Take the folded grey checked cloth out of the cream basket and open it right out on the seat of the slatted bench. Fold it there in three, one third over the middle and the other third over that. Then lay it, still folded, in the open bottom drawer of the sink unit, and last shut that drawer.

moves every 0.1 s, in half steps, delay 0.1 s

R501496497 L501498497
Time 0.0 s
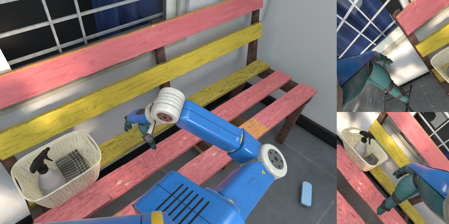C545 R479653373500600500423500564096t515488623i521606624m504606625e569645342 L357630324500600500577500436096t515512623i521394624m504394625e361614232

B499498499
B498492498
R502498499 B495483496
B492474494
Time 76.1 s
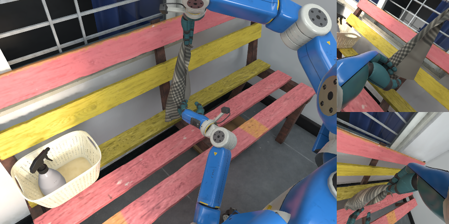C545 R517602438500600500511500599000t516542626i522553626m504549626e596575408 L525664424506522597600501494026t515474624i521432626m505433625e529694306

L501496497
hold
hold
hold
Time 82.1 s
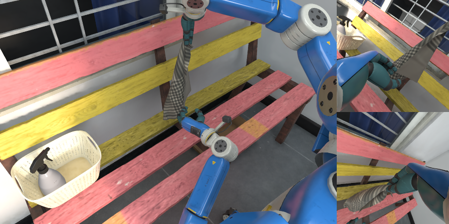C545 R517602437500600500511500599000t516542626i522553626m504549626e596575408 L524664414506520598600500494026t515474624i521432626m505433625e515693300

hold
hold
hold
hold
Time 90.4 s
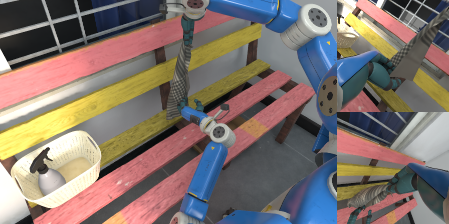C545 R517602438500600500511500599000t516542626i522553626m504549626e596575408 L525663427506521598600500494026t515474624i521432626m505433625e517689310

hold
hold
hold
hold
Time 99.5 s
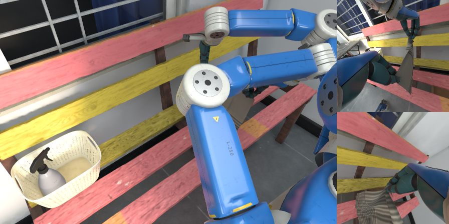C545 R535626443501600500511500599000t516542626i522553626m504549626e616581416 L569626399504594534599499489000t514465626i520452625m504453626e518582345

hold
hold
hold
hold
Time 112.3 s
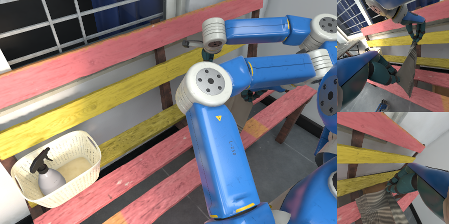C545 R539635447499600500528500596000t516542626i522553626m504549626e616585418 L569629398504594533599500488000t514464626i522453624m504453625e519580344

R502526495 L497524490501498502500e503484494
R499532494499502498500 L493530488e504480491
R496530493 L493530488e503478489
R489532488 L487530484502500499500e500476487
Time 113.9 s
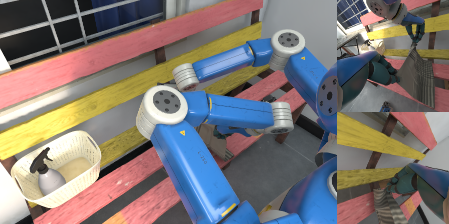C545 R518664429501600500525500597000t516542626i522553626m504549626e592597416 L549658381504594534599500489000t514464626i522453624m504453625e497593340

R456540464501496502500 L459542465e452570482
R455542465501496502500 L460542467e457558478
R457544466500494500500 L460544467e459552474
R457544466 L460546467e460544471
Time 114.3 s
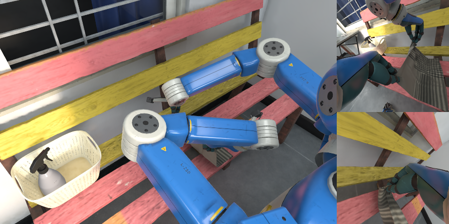C545 R508674421500600500521500598000t516542626i522553626m504549626e582603413 L540668374504594535599500489000t514464626i522453624m504453626e487608337

R457542466501496502500 L461544469e461538469
R457544466501496502500 L463546468e464534469
R458546468500496500500 L463546468
R458542468501496502500 L462544470
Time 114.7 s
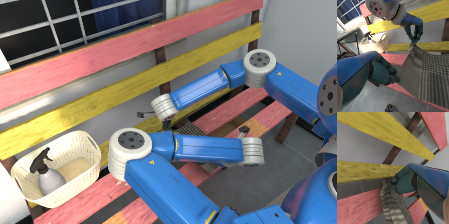C545 R499684414500600500518500598000t516542626i522553626m504549626e573609408 L532678367504594534599500489000t514464626i522453624m504453626e479617330

R459544465501496502500 L461544469
R461542469501496502500 L463546468
R465540471500496500500 L464546469
R469538476 L468542474
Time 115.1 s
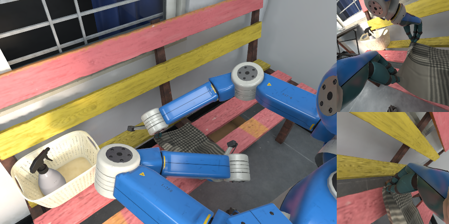C545 R491692408500600500516500599000t516542626i522553626m504549626e564617401 L524687361504594534599500489000t514464626i522453624m504453626e473622323

R473534478501498502500 L472538476e475528461
R475534477501496502500 L475536477
R475534477 L475536479
R473534478 L475536479
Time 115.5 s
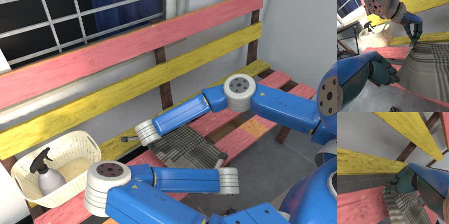C545 R485702402500600500513500599000t516542626i522553626m504549626e559623394 L517697355504594534599500489000t514464626i522453624m504453626e468627315

R474534480501498502500 L476536481
R475536479 L476536481
R476530481 L476536481e485522463
R486518487500498500500 L476536481e485532454
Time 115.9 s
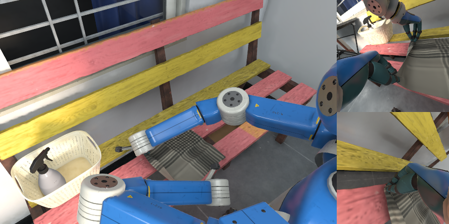C545 R479710398500600500512500599000t516542626i522553626m504549626e554630386 L512705351504594534599500489000t514464626i522453624m504453626e465630309

L478534480e486534451
L486520487e491522466
Le497510486
hold
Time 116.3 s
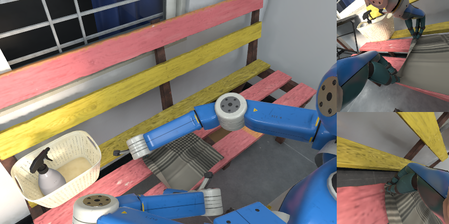C545 R478711396500600500511500599000t516542626i522553626m504549626e552633383 L508711348504594534599500489000t514464626i522453624m504453626e463636300

hold
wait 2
L503498501
R503498501 L504498503
hold
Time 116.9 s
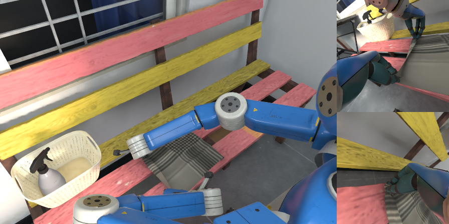C545 R478711396500600500511500599000t516542626i522553626m504549626e552633383 L508711348504594534599500489000t514464626i522453625m504453626e463637300

hold
R503496501
hold
R497494499
R490490494
R485486490
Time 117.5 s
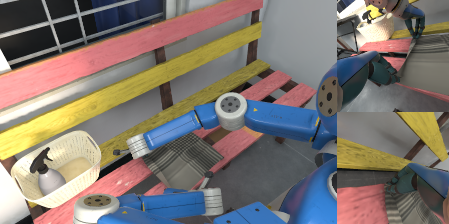C545 R477711397500600500511500599000t516542626i522553626m504549626e552633383 L509711349504594534599500489000t514464626i522453625m504453626e463637300

R485484488
R485484488
R485484490
R488486490
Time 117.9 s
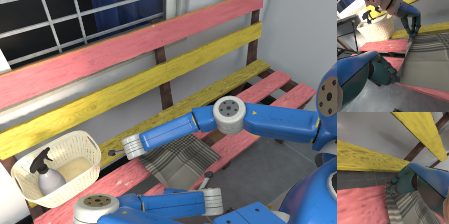C545 R474709394500600500511500599000t516542626i522553626m504549626e550633378 L509711349504594534599500489000t514464626i522453625m504453626e463637300

hold
hold
hold
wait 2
R528478519500502500500 L524474515
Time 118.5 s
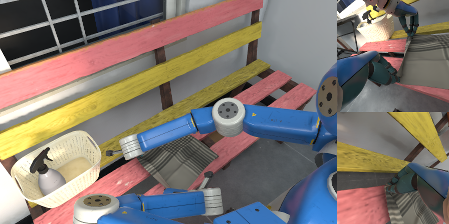C545 R472707393500600500511500599000t516542626i522553626m504549626e549632376 L508711349504594534599500489000t514464626i522453625m504453626e463637300

R554460537 L544450531
R570450551499504503500 L554438539e527492560
R571452549 L554440539e531488563
R568452548500504500500 L554440537
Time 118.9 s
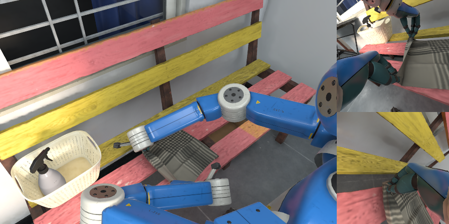C545 R481702400500600500513500599000t516542626i522553626m504549626e556626390 L515704354504594534599500489000t514464626i522453625m504453626e466636308

R567450546499504498500 L554440537
R566448544499504498500 L553438536498502501500e538482559
R564446545 L552438538e541458565
R561444543500504500500 L552436538500500500500e542442564
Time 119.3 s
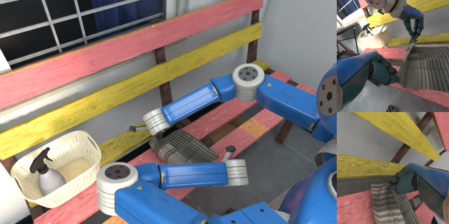C545 R492693408499600500514500599000t516542626i522553626m504549626e568618404 L524693361504594534599500489000t514464626i522453625m504453626e473634320

R560440541500506500500 L552432538e547434559
R559438539 L553430536e548434552
R557438540499504498500e559468530 L551430537e548430545
R555440541499506498500e559474526 L551434537e550424539
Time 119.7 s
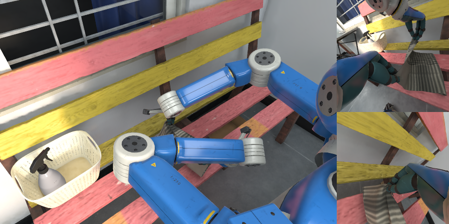C545 R504682417499600500517500598000t516542626i522553626m504549626e580610413 L535680369504594534599500489000t514464626i522453625m504453626e482621333

R555442541e559472521 L551432537e553418533
R554438539500504500500 L551430537e556406525
R556436538500504500500 L551430537e560396516
R554438539500506500500 L550432535e565390507
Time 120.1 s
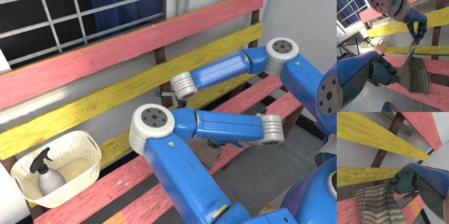C545 R517669427499600500520500598000t516542626i522553626m504549626e593603418 L546665378503594534599500489000t514464626i522453625m504453626e493604341

R552440538 L550432535e568390496
R552438538500504500500 L550432535e569398489
R553442536499504498500 L546434532e564418484
R543446530502504499500 L539440527e549448490
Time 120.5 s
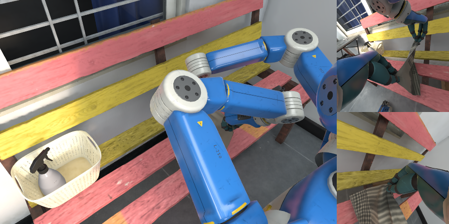C545 R528656436499600500524501597000t516542626i522553626m504549626e605597420 L557651387503594534599500489000t514464626i522453625m504453626e508581341

R535454524502504499500 L533448524e536470495
R526460520 L525456518e530472493
R525462518500504500500 L524458517e535466489
R525460518500504500500 L524458517e531472490
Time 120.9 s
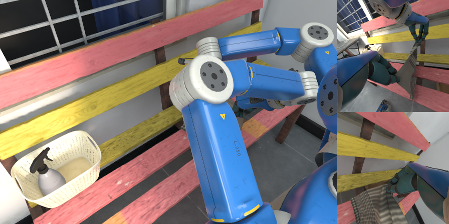C545 R535648441499600500526500597000t516542626i522553626m504549626e613593420 L563642392504594534599500489000t514464626i522453625m504453626e517572339

R524462517 L524460515e527482495
R523464517500502500500 L521460514e529478491
R522466516 L521462514e534472487
R515474508502502499500 L515474508e526480489
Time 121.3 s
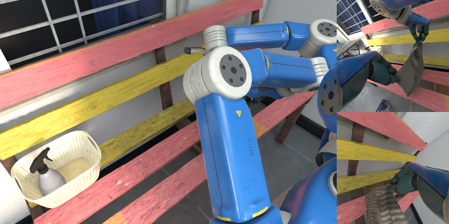C545 R541640446499600499528501596000t516542626i522553626m504549626e618590420 L569633396504594534599500489000t514464626i522453625m504453626e524567337

hold
hold
R497498499
hold
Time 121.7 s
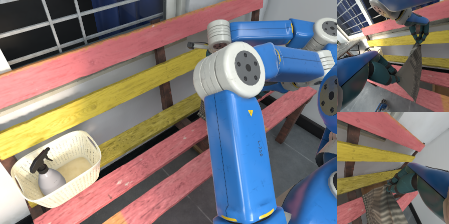C545 R543637447500600500528500596000t516542626i522553626m504549626e620589419 L571630398504594534599500489000t514464626i522453625m504453626e527564336

hold
hold
R499498498
R498498496 L497496495
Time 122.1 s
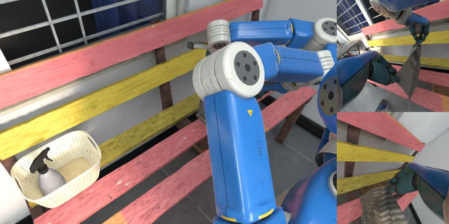C545 R543637447500600500529500596000t516542626i522553626m504549626e620589419 L571630398504594534599500489000t514464626i522453625m504453626e527564336

hold
hold
hold
hold
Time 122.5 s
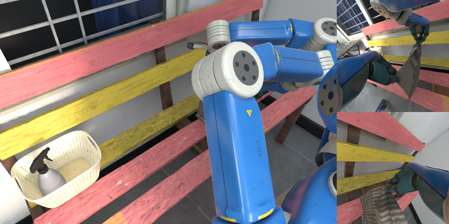C545 R543637447500600500529500596000t516542626i522553626m504549626e620589419 L570630397504594534599500489000t514464626i522453625m504453626e526564336

hold
R499496498
hold
hold
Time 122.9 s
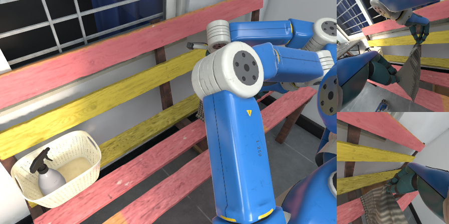C545 R543637447500600500529500596000t516542626i522553626m504549626e620589419 L570630397504594534599500489000t514464626i522453625m504453626e526564336

hold
hold
hold
hold
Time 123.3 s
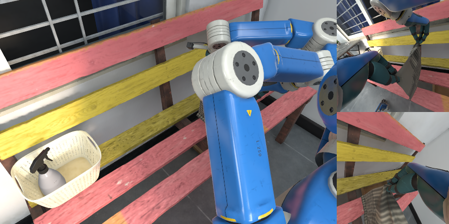C545 R543637447500600500529500596000t516542626i522553626m504549626e620589419 L570630397504594534599500489000t514464626i522453625m504453626e526564336

hold
hold
hold
hold
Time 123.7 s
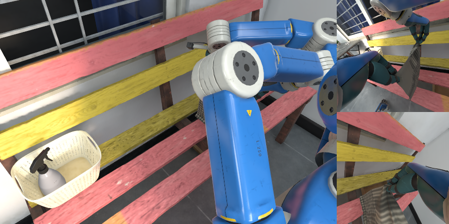C545 R543637447500600500529500596000t516542626i522553626m504549626e620589419 L570630397504594534599500489000t514464626i522453625m504453626e526564336

hold
hold
hold
hold
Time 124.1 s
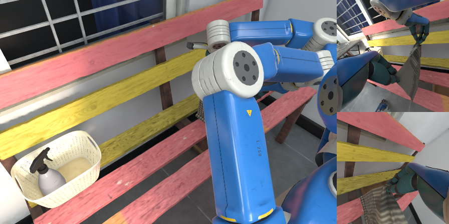C545 R543637447500600500529500596000t516542626i522553626m504549626e620589419 L570630397504594534599500489000t514464626i522453625m504453626e526564336

hold
hold
hold
hold
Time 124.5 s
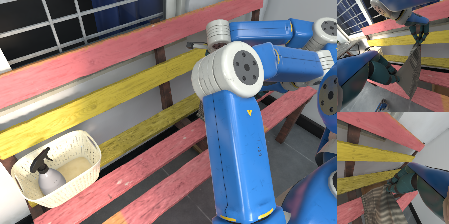C545 R543637447500600500529500596000t516542626i522553626m504549626e620589419 L570630397504594534599500489000t514464625i522453625m504453626e526564336

hold
hold
hold
hold
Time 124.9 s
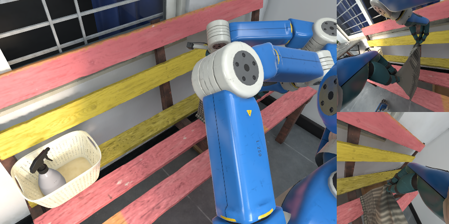C545 R543637447500600500529500596000t516542626i522553626m504549626e620589419 L570630397504594534599500489000t514464625i522453625m504453626e526564336

hold
hold
hold
hold
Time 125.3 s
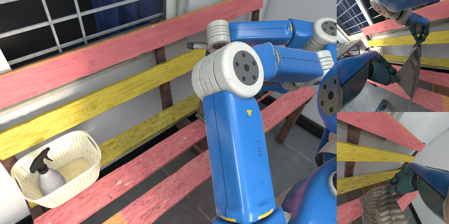C545 R543637447500600500529500596000t516542626i522553626m504549626e620589419 L570630397504594534599500489000t514464625i522453625m504453626e526564336

hold
hold
hold
hold
hold
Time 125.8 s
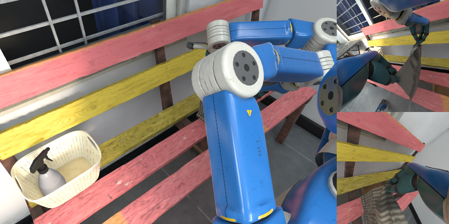C545 R543637447500600500529500596000t516542626i522553626m504549626e620589419 L570630397504594534599500489000t514464625i522453625m504453626e526564336

hold
hold
hold
hold
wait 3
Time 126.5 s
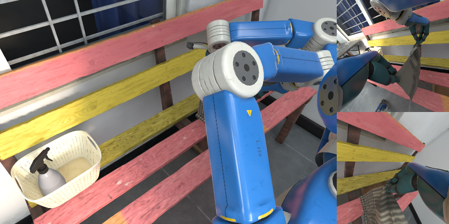C545 R543637447500600500529500596000t516542626i522553626m504549626e620589419 L570630397504594534599500489000t514464625i522453625m504453626e526564336

hold
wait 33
R497512499 L500512496
R497526499 L498528496
R495536498 L496536497
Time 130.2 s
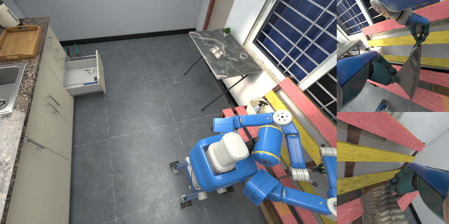C558 R784760306500600500577500436000t516542626i522553626m504549626e728712246 L727753300530594483450500413000t514464625i522453625m504453626e688687365

R498534509 L497536507
R495536516 L493538515
R494538523500500500500 L492540522
R492542532 L490542528
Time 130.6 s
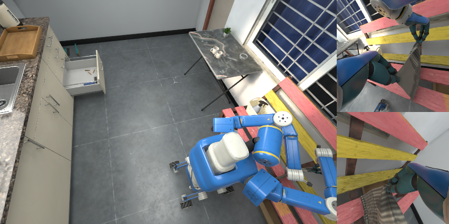C558 R784768307500600500577500436000t516542626i522553626m504549626e730715247 L727761302530594483450500413000t514464625i522453625m504453626e691690365

R491544536 L489544535
R487540541500498500500 L487542541
R487536541 L486540543
R488530537500498500500e512512530 L487534538e506504521
